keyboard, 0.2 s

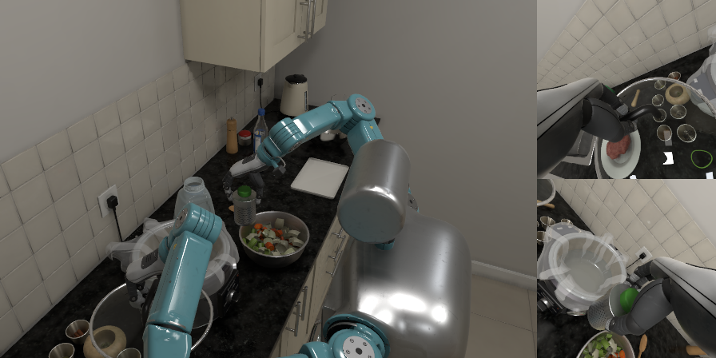R -45 686 951, 0 100 0, -97 0 22, 59, tips 16 9 125, 22 82 125, 4 84 125. L -216 695 603, 0 100 0, 99 -1 12, 0, tips 14 -41 123, 21 -49 124, 3 -46 122. Base. Camera 1947, 2 55 84, 100 -3 0

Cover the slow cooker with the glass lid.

R> x15 B -2 11 0.4
